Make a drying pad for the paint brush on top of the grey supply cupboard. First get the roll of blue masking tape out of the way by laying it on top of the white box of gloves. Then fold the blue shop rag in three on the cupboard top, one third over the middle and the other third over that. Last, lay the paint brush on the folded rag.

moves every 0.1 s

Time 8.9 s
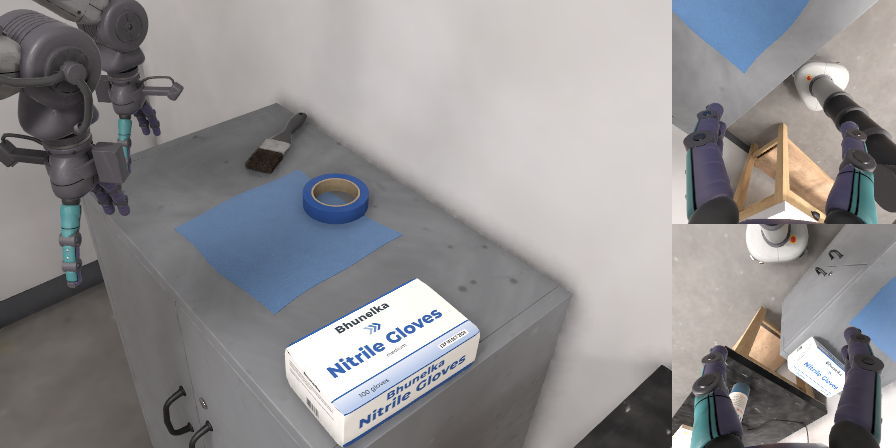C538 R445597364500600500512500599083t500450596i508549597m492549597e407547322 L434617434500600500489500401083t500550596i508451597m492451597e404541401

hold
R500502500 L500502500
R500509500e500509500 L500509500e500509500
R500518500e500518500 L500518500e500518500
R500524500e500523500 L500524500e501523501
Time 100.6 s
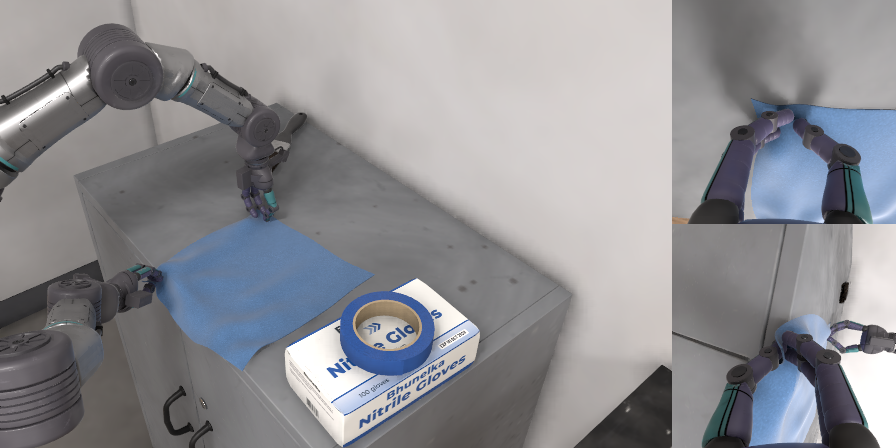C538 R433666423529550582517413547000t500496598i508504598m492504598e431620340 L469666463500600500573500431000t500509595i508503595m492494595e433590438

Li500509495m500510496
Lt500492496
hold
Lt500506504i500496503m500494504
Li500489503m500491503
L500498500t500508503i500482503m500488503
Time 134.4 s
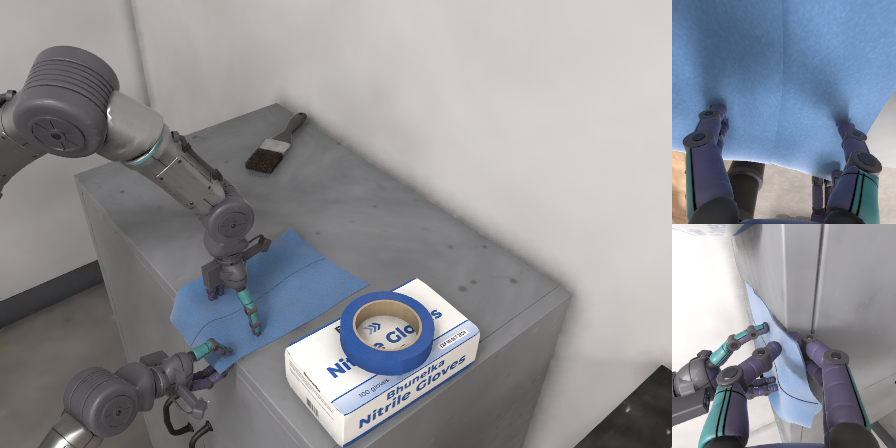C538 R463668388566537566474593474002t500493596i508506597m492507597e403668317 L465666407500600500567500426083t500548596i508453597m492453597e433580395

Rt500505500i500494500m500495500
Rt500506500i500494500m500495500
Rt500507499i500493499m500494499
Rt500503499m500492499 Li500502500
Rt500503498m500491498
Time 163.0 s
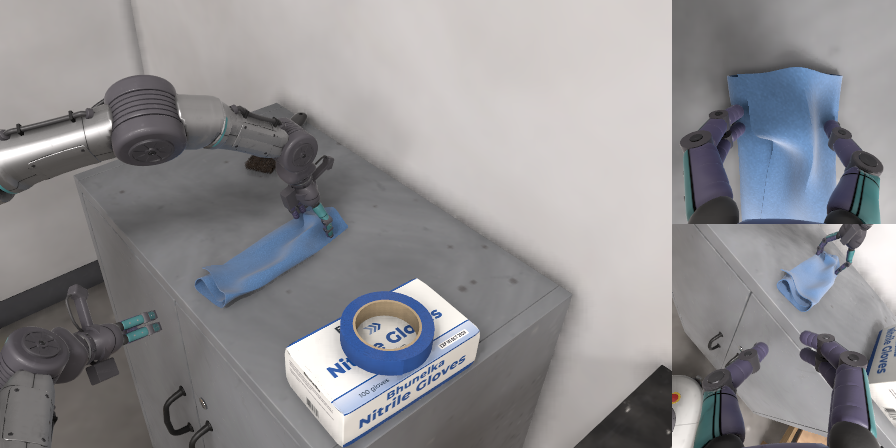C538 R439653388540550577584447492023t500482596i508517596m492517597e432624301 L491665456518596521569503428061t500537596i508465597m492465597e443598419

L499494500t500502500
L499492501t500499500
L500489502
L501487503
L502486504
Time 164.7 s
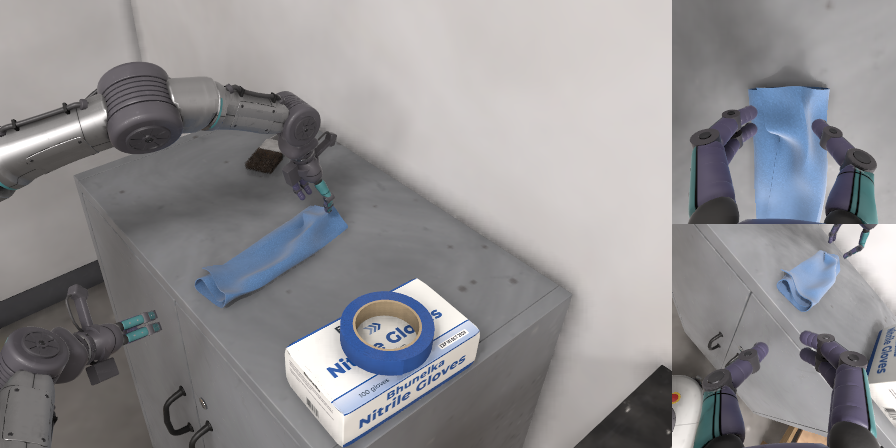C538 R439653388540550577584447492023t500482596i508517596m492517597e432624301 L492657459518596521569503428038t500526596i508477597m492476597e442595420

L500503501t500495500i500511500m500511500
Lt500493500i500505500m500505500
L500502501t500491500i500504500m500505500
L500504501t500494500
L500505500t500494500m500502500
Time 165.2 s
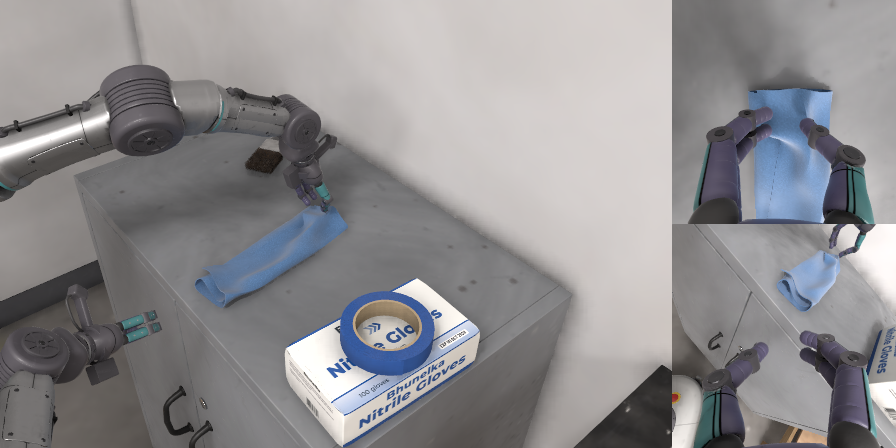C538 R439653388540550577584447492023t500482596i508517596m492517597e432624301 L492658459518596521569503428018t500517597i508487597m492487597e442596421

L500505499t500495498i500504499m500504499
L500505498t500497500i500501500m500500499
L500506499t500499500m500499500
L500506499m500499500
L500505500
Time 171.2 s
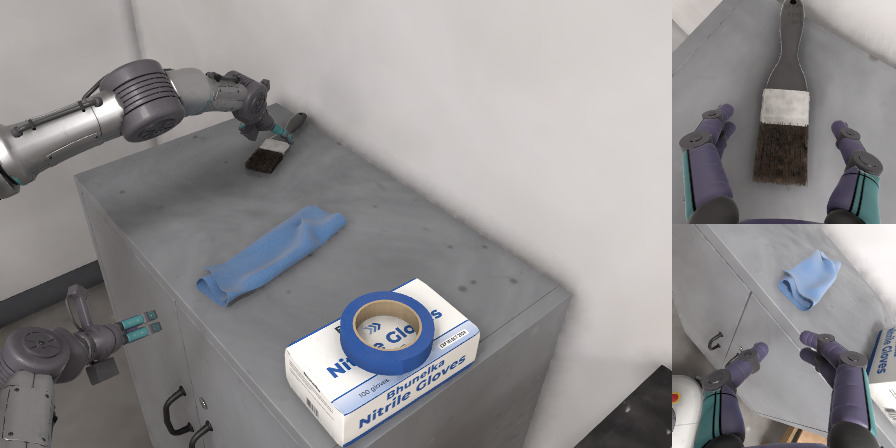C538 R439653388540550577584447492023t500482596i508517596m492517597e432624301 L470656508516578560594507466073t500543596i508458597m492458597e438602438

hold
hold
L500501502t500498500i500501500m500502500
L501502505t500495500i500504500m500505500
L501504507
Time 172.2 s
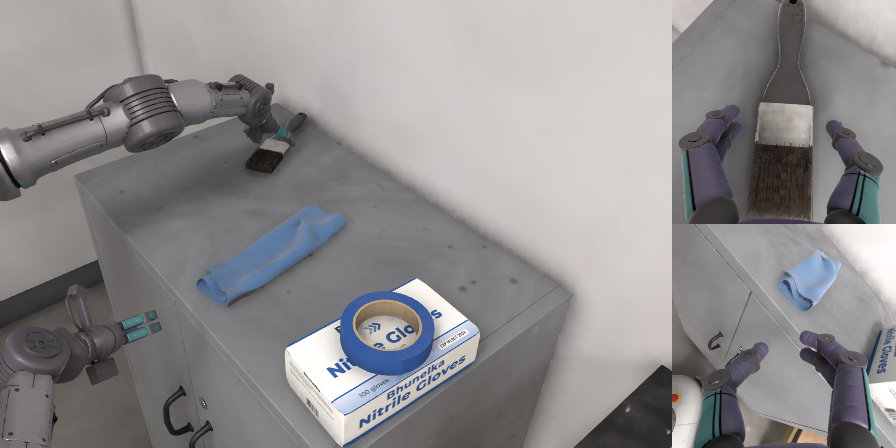C538 R439653388540550577584447492023t500482596i508517596m492517597e432624301 L472661513516578560594507466064t500539597i508462597m492463597e436610443

L502508504t500499499i500501500m500499500
L502509503m500499500
L501508502
L500506501t500501500
Li500499500
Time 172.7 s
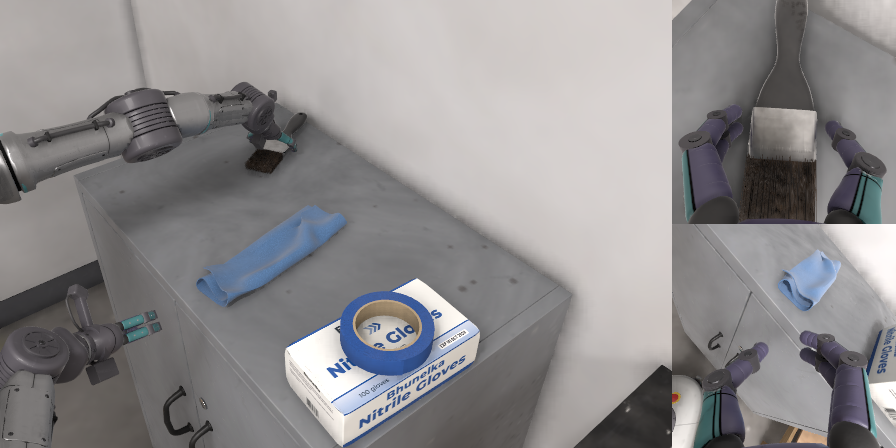C538 R439653388540550577584447492023t500482596i508517596m492517597e432624301 L472665515516578560594507466062t500538596i508464597m492463597e434616446

hold
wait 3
L500500499
hold
L499500499
L499500500
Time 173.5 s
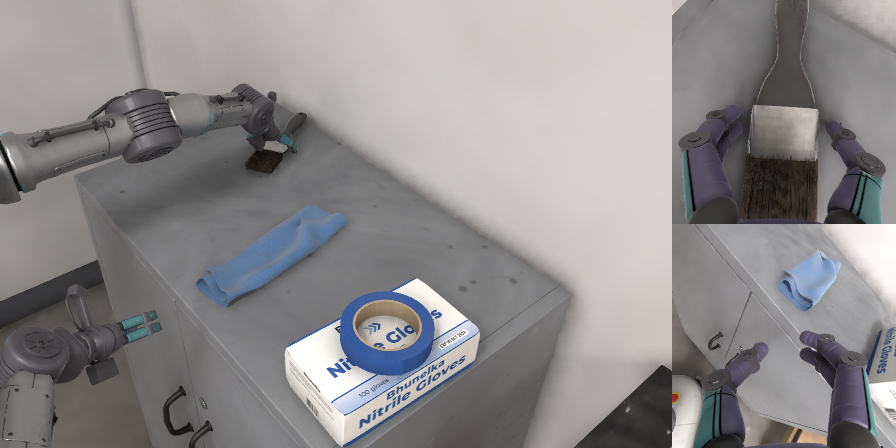C538 R439653388540550577584447492023t500482596i508517596m492517597e432624301 L472665515516578560594507466063t500538596i508463597m492463597e434616446

L500500500
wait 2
Lt500498500i500502500m500502500
Lt500495500i500505500m500505500
Lt500495500i500505500
Li500505500m500505500
Lt500498500i500505500m500505500
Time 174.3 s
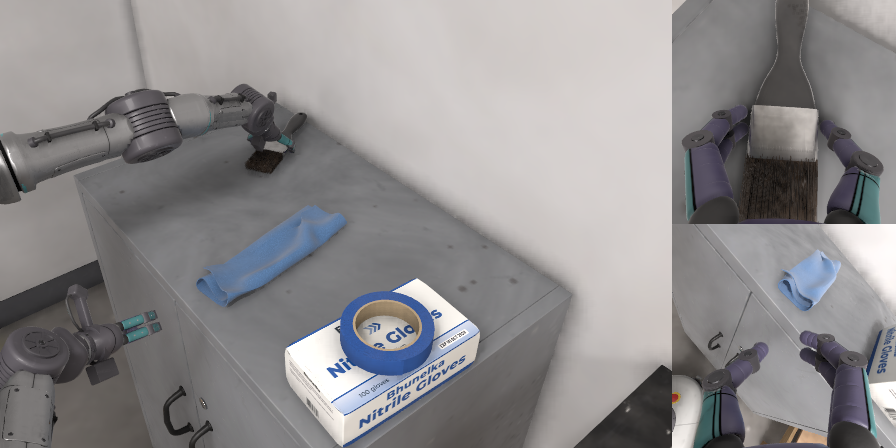C538 R439653388540550577584447492023t500482596i508517596m492517597e432624301 L472665515516578560594507466053t500533596i508469597m492469597e434616446

Lt500498500i500505500m500505500
Lt500498500i500505500m500505500
Lt500497500i500505500m500505500
Lt500496500i500505500m500501500
Lt500501500i500505500m500499500
Lt500499500i500501500m500501500
Lt500491499i500505499m500507499
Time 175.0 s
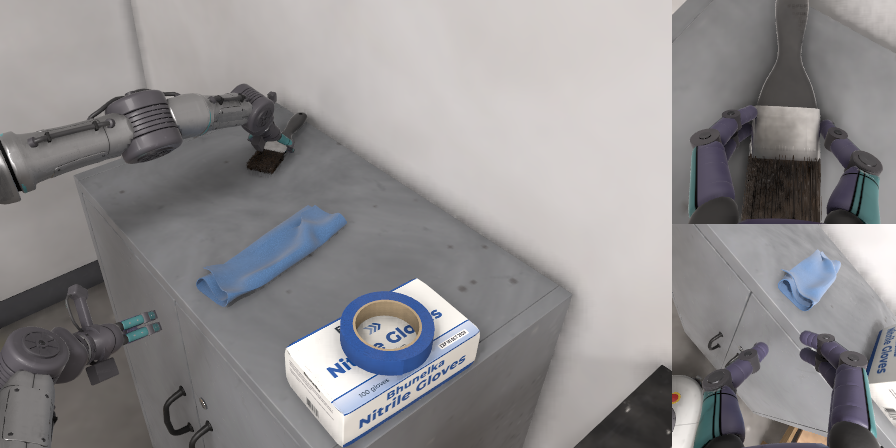C538 R439653388540550577584447492023t500482596i508517596m492517597e432624301 L472665515516578560594507466048t500532596i508475597m492471597e434616446

Lt500482498i500511498m500513498
Lt500478496i500515497m500517497
L499498500
L499496499t500478495i500517496m500518496
L500493498
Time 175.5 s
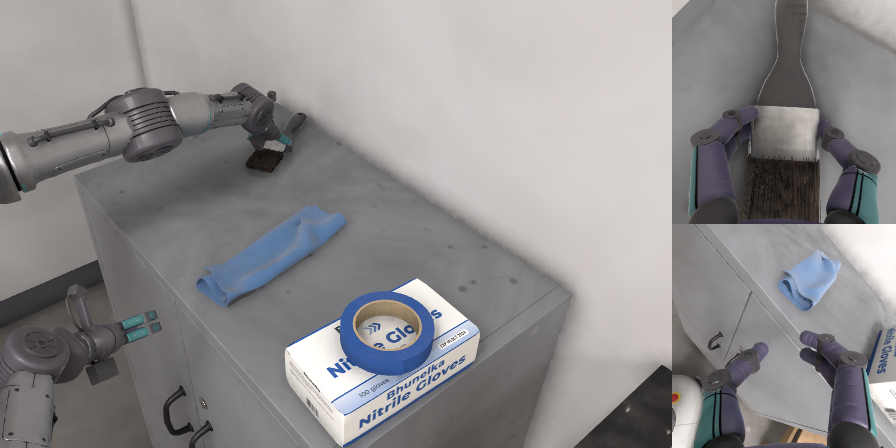C538 R439653388540550577584447492023t500482596i508517596m492517597e432624301 L472665515516578560594507466044t500529596i508476597m492473597e434615445

L500490497
L500489497
L499490497
L500491496
L500490496
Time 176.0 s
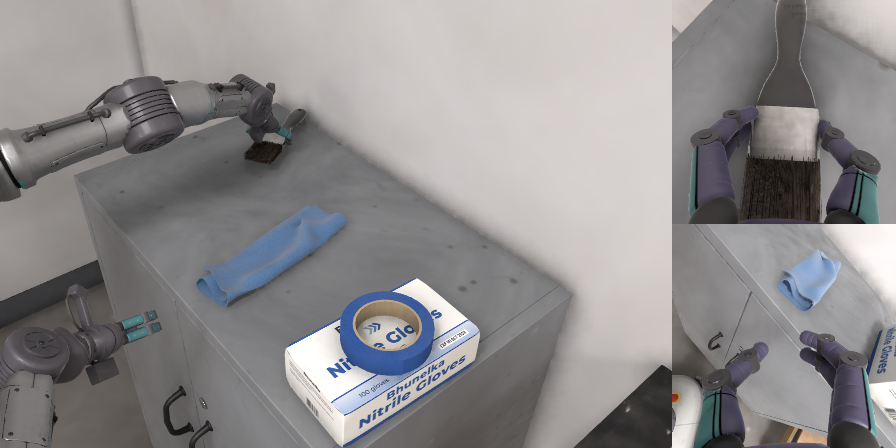C538 R439653388540550577584447492023t500482596i508517596m492517597e432624301 L472660513516578560594507466044t500529596i508476597m492473597e436609443

L500490495
L499491494
L500491494
L500492494
L500494495
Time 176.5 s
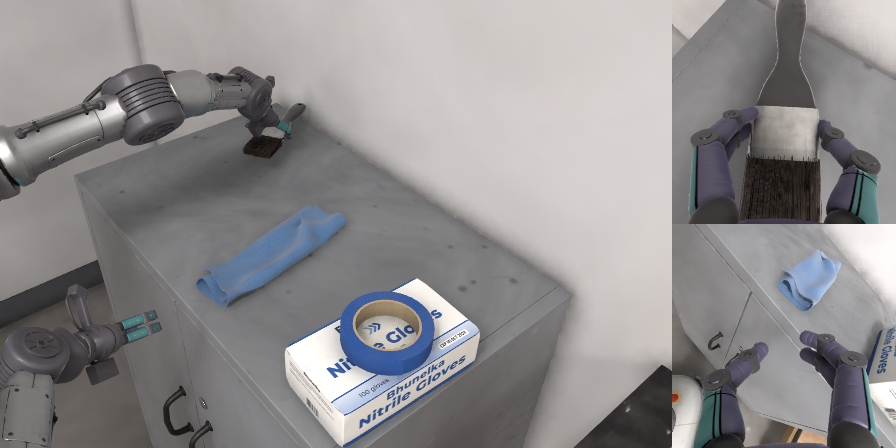C538 R439653388540550577584447492023t500482596i508517596m492517597e432624301 L472655510516578560594507465044t500529596i508476597m492473597e437604440

L500495496
hold
hold
hold
L501499494500501500500
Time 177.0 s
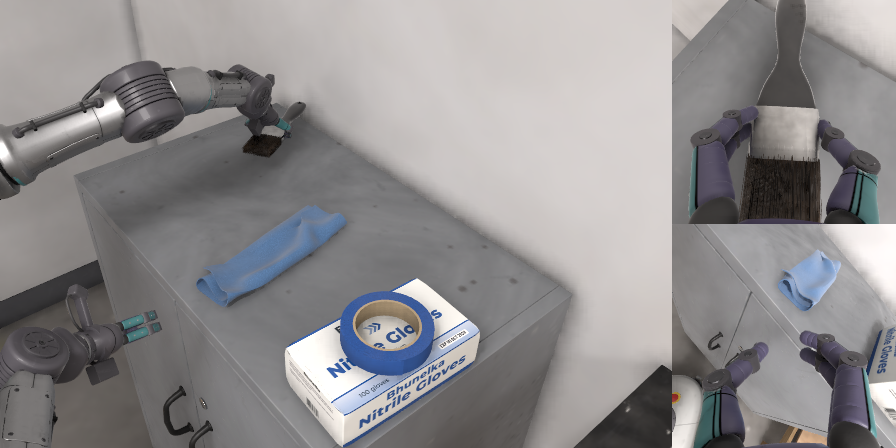C538 R439653388540550577584447492023t500482596i508517596m492517597e432624301 L472654509516578560594507466044t500529596i508476597m492473597e437603439

L502497487501502500500
L503495480501503500500
L503494475501504499500
L502494472502504499500
L502495471502504499500
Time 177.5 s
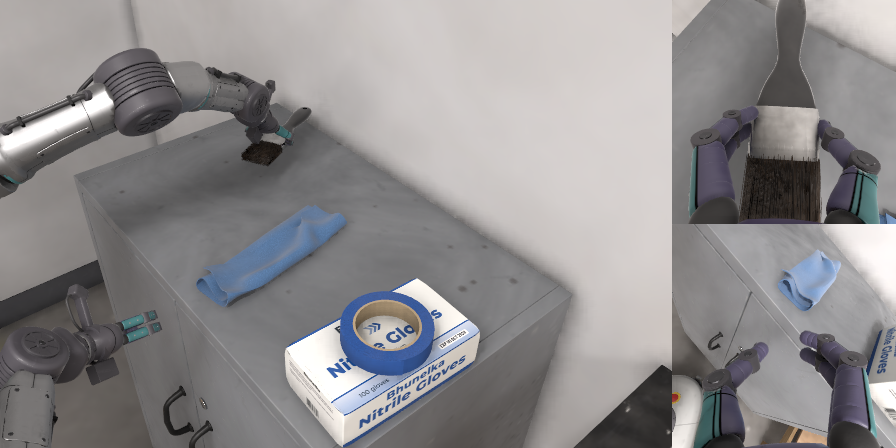C538 R439653388540550577584447492023t500482596i508517596m492517597e432624301 L474652498520577561592507460044t500529596i508476597m492473597e439594430

L501495471501504500500
L501495471501504500500
L502496472501504500500
L502497472501504499500
L501498472501504499500
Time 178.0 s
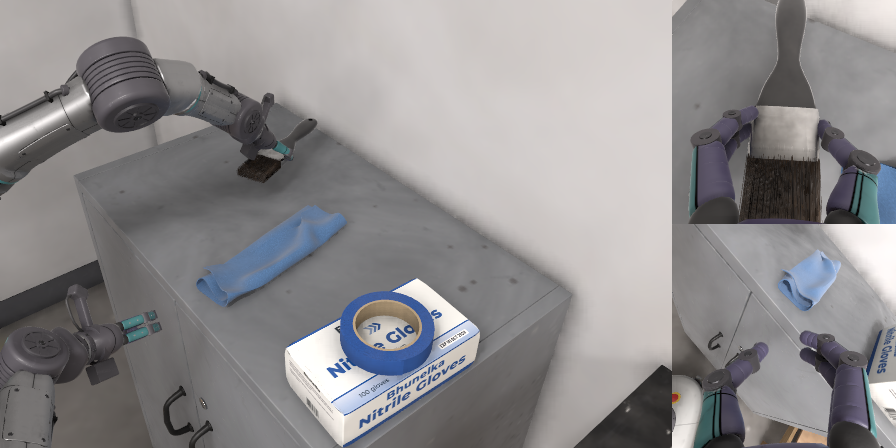C538 R439653388540550577584447492023t500482596i508517596m492517597e432624301 L474650483526575561588507454043t500529596i508476597m492473597e439586418

L500499472501504500500
L498500473500504500500
L498500473500504500500
L498500472500504500500
L499501471500504500500
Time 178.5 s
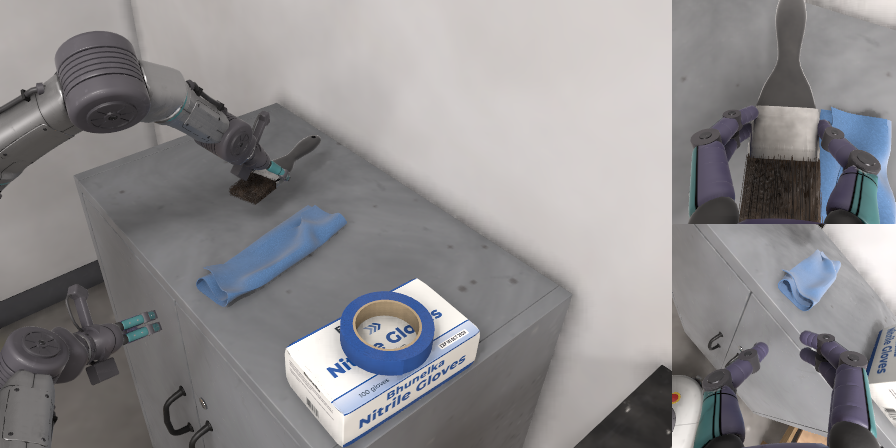C538 R439653388540550577584447492023t500482596i508517596m492517597e432624301 L474650468530575559585507447043t500529596i508476597m492473597e436581409

L498501471500504500500
L497500472500504500500
L497500473500504500500
L498500472499504500500
L498501472499504500500
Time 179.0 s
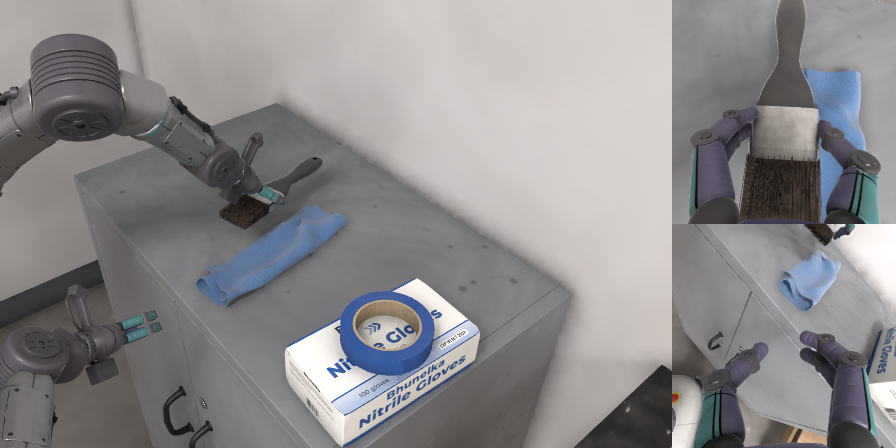C538 R439653388540550577584447492023t500482596i508517596m492517597e432624301 L473651455534575557581507442043t500529596i508476597m492473597e433578399

L499501473500504500500
L499502474500504500500
L499503474500503500500
L500507475500503500500
L501512477500503500500
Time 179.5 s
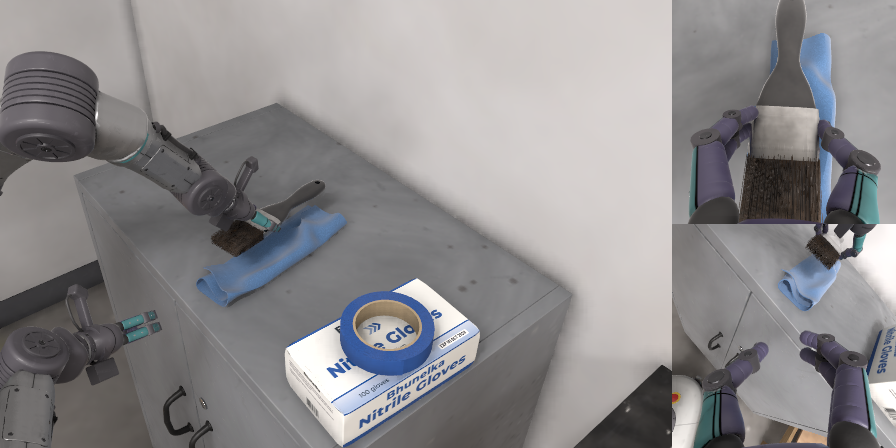C538 R439653388540550577584447492023t500482596i508517596m492517597e432624301 L472653439538575554576507436043t500529596i508476597m492473597e430579389

L501512482
L500510487500501500500
L499505493
L499501497
hold
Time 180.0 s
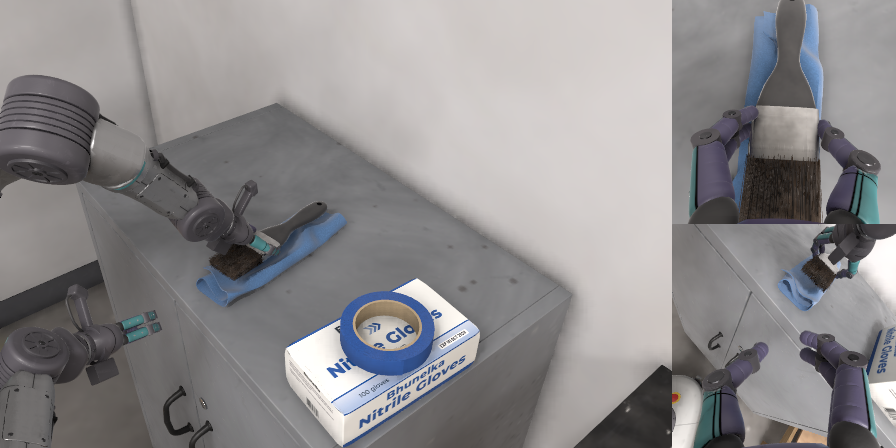C538 R439653388540550577584447492023t500482596i508517596m492517597e432624301 L472657433539575553575507434043t500529596i508476597m492473597e430582385

hold
L500500500
L500502500
L499504500
L500506500
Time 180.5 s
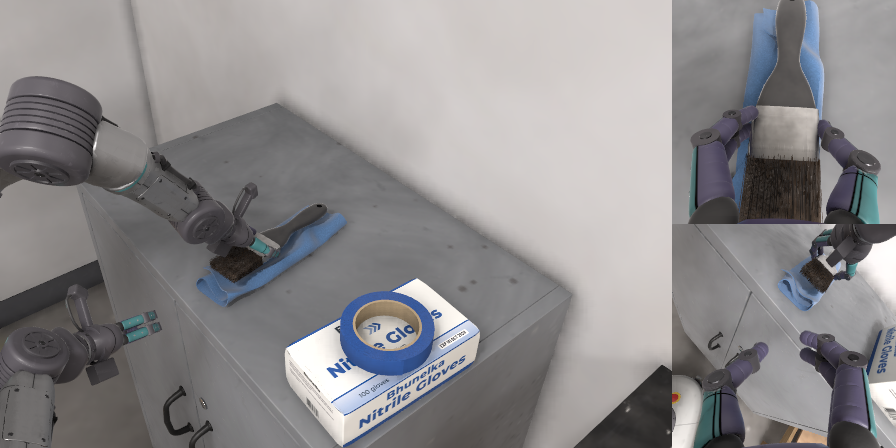C538 R439653388540550577584447492023t500482596i508517596m492517597e432624301 L472658433539575553575507434043t500529596i508476597m492473597e431582385

L500506500
L500506500
L500505500
L500505500
L499505500
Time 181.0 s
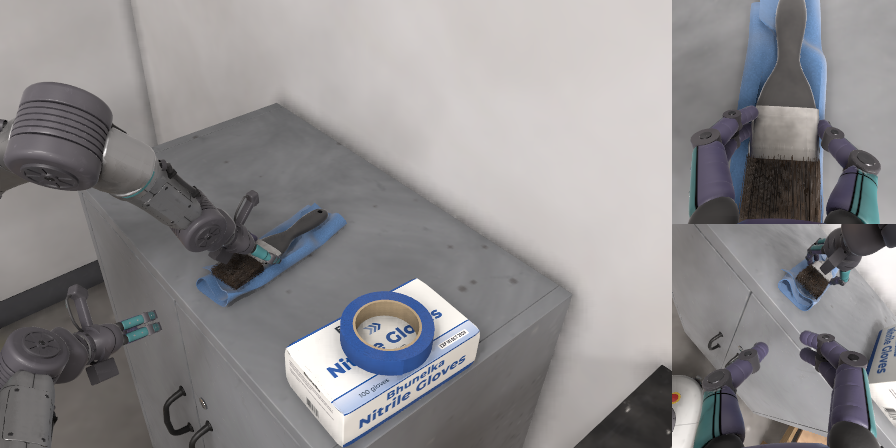C538 R439653388540550577584447492023t500482596i508517596m492517597e432624301 L472661433540575553575507434043t500529596i508476597m492473597e432584386

L499505500
L499505500
L500504500
L500504500
L500504500
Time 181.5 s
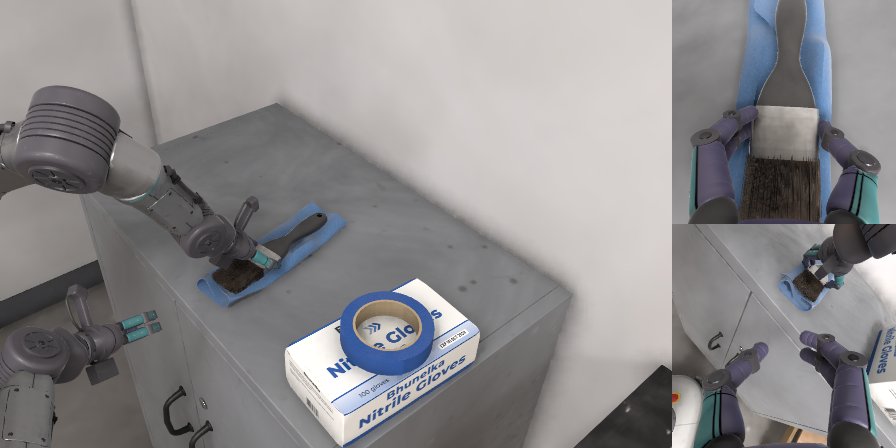C538 R439653388540550577584447492023t500482596i508517596m492517597e432624301 L472664433539575553575507434043t500529596i508476597m492473597e434586387

L500504500
L500499500
L500497500
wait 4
Lt500480496i500516497m500517497
Lt500488499i500507499m500509499
Lt500501501i500495501m500497501
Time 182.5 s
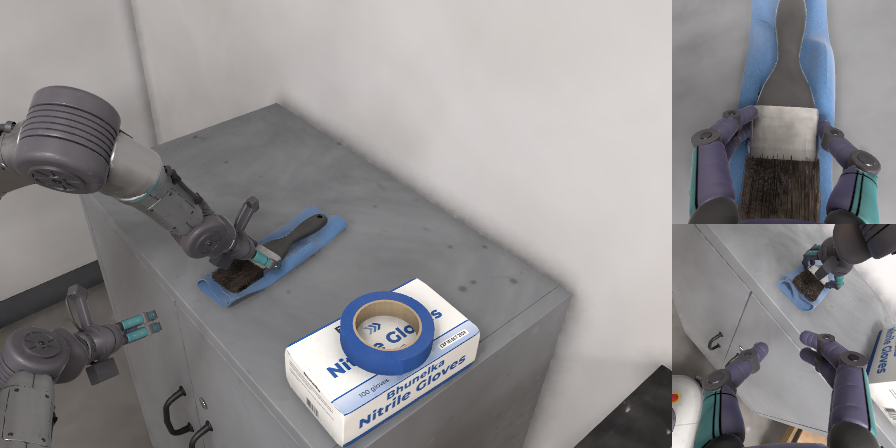C538 R439653388540550577584447492023t500482596i508517596m492517597e432624301 L472664433539575553575507434044t500529596i508475597m492472597e434586387

Lt500507500i500489500m500492500
Lt500508500i500487500m500492500
Lt500509499i500491499m500493499
Lt500504500m500497500
Lt500501500i500499500
Lt500499500
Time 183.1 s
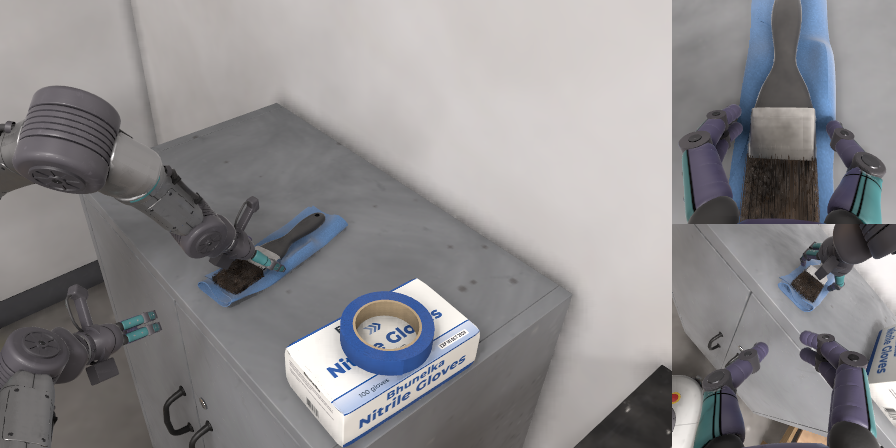C538 R439653388540550577584447492023t500482596i508517596m492517597e432624301 L472664433539575553575507434062t500537596i508464597m492464597e434586387

Li500501500m500501500
Li500501500
hold
L499499500
L499497500
L498495500
L498491499
L499488498
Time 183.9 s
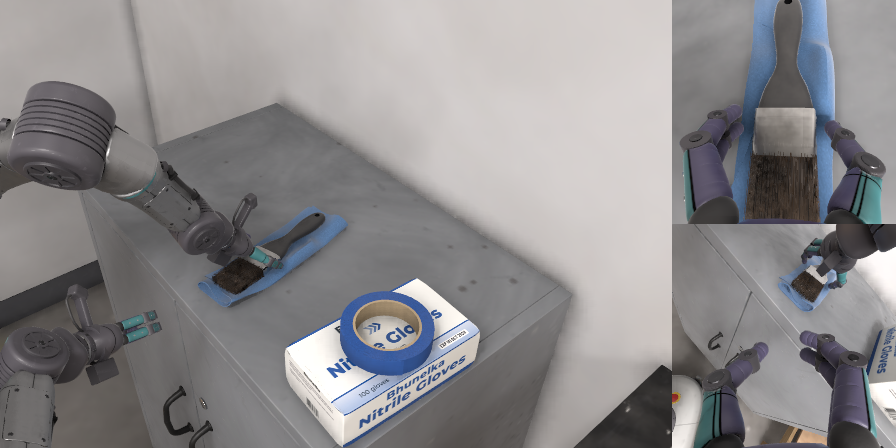C538 R439653388540550577584447492023t500482596i508517596m492517597e432624301 L471662433539575553575507434061t500537596i508464597m492464597e432584386

L498485497
L498485497
L498491498
hold
hold
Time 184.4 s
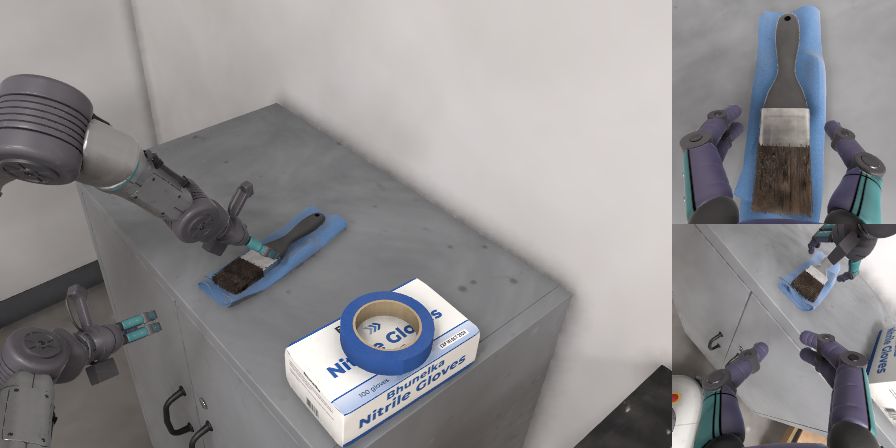C538 R439653388540550577584447492023t500482596i508517596m492517597e432624301 L471656432539575553575507434061t500537596i508464597m492464597e429581384

R500499497500501501500t500499500m500501500 L498492501498500500500t500501500i500499500m500498500
R501498494500503501500t500496500i500504501m500504500 L495484503495500501500t500505500i500495500m500495500
R502496491501504502500t500492500i500507501m500508500 L490477505492500501500t500508500i500492500m500492500
R504495488501505502500t500490500i500510500m500510500 L486472506491500502500t500509501i500489500m500490500
R504494486501506502500t500489500i500512500m500512500 L482472506492501503500t500508501i500491500m500491500
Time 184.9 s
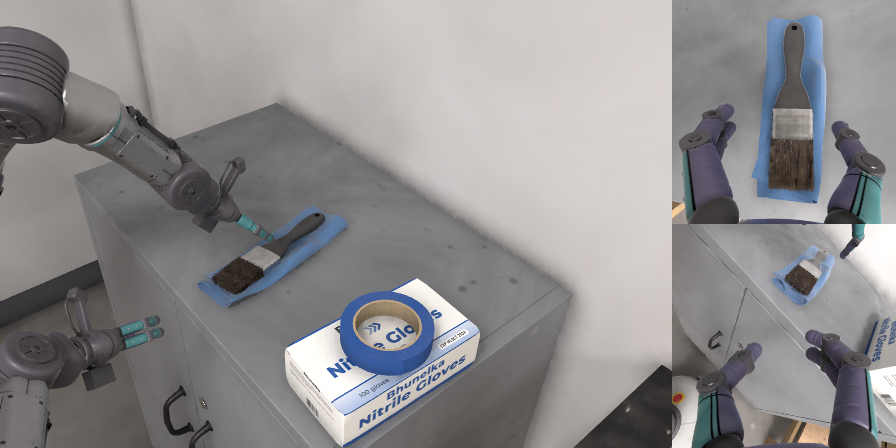C538 R440652384542550575585449487036t500476597i508523597m492523597e431623298 L467647434538580546575502434076t500544596i508456597m492456597e423571390

R504493485501506503500t500488500i500512500m500512500 L480475508493500505500t500506500
R504494484501506503500t500488500i500512500m500512500 L479477511493500506500
R504494484500506503500t500488499i500512499m500512499 L478478513494500505500
R503493484500506503500t500488499i500512499m500512499 L476479515494500505500
R503493485501506503500t500489500i500512500m500512500 L475480516494500505500
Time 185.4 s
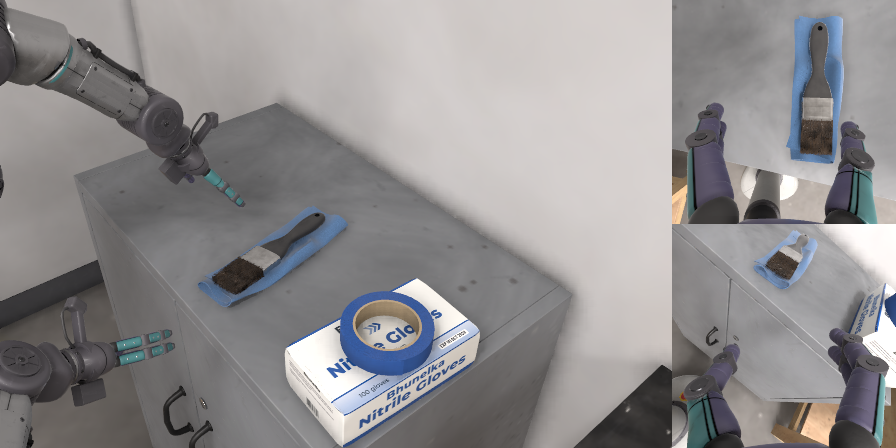C538 R442649376548552571585454476071t500458596i508540597m492541597e428620291 L456635440531588535575501433083t500550596i508451597m492451597e411561395

R503494485501506502500t500493500i500509500 L473483517493500506500
R503495486501506502500t500496500m500504500 L471486518494500506500
R502496489500505502500e495500491 L475489516495500504500
R501496492500503502500 L481493513496500503500
R500498495500502501500t500499500 L490497507
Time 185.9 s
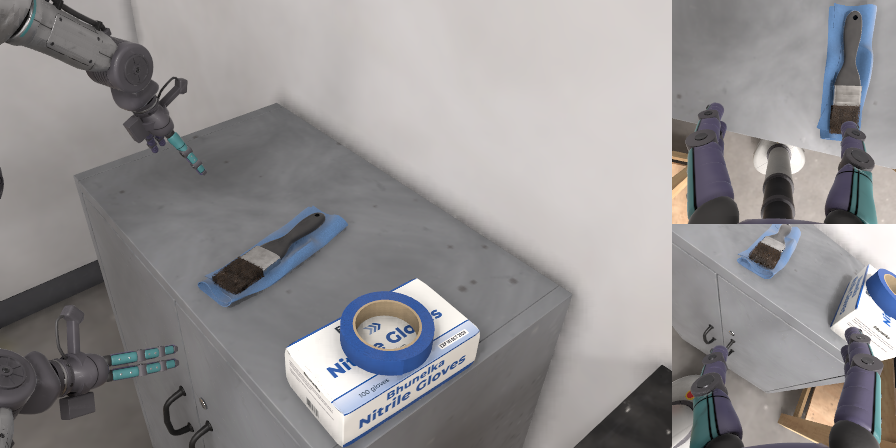C538 R443646369552553567585457468083t500451596i508550597m492549597e425619285 L442629448523594526574500433083t500550596i508451597m492451597e403557402

L497499503
R500500500
hold
hold
hold
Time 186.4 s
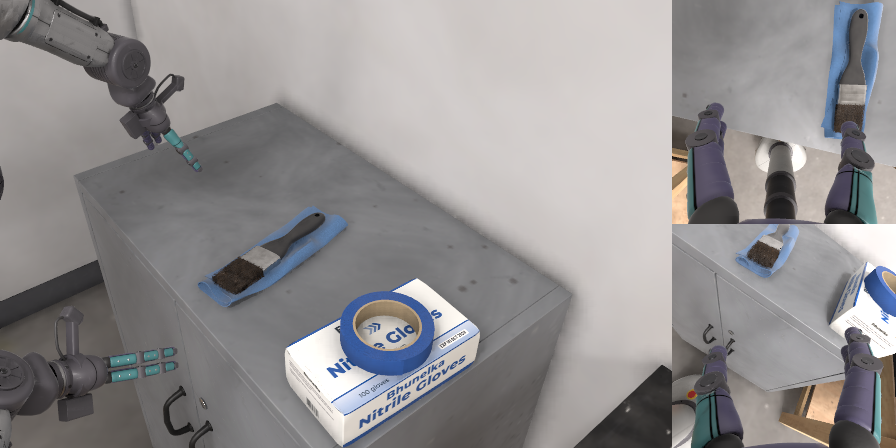C538 R443646369552553566584458467083t500450596i508550597m492549597e425619285 L442628449522594525574500433083t500550596i508451597m492451597e403556403

hold
hold
hold
hold
hold
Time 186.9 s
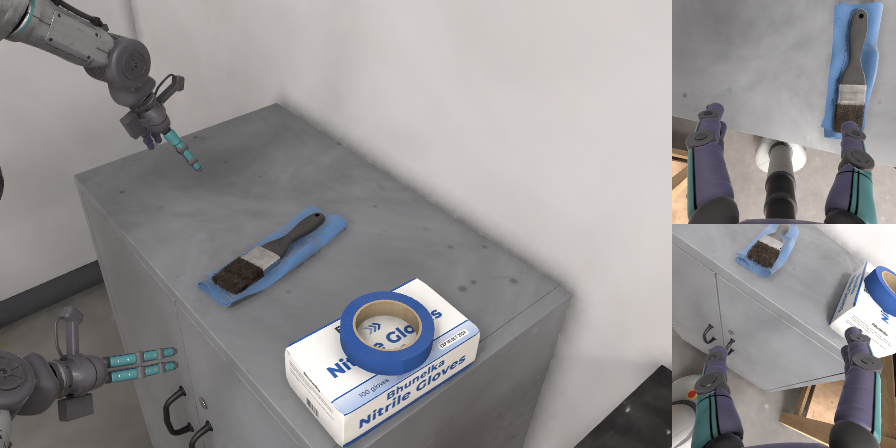C538 R443646369552553567584458467083t500450596i508550597m492549597e425619285 L442628449522594525574500433083t500550596i508451597m492451597e403556403

done
